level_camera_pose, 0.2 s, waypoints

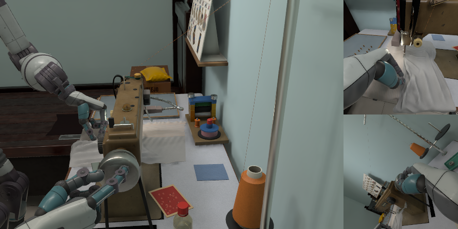R -177 366 525, 2 -6 100, 100 1 -2, 0, tips 44 96 117, 32 136 150, 7 50 81. L -270 528 997, 16 87 -47, -88 -9 -47, 0, tips 22 -46 153, 25 -68 154, 9 -54 91. Base. Camera 547, -1 41 91, 100 2 0
R456591381502494600600501498000t500500500i500500500m500500500 L433632499516587453412491453000t500500500i500500500m500500500 B500500500

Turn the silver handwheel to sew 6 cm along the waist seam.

R445592385494495600600500506001i503487504 L432633500516587453412491453000t499500500i499498501
